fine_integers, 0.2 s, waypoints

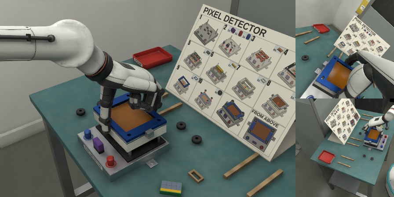R 519 -70 93, 0 0 -100, 97 -25 0, 114, tips 21 -5 177, 34 131 178, 9 131 178, -14 60 80, -31 59 72. Base. Camera 68 -517 611, 61 52 -59, 64 -77 -2
51934,-6986,9329,24769,19282,-9,11421,2120,-453,17710,3362,13085,17827,915,13112,17775,-1442,6013,7953,-3102,5943,7241,0,0,0

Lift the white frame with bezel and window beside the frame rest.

51979,-6961,10180,24772,19298,-27,9939,2146,1713,17945,3291,11862,17887,899,11956,17687,-1476,6058,7901,-3029,5908,7266,10,-3,5
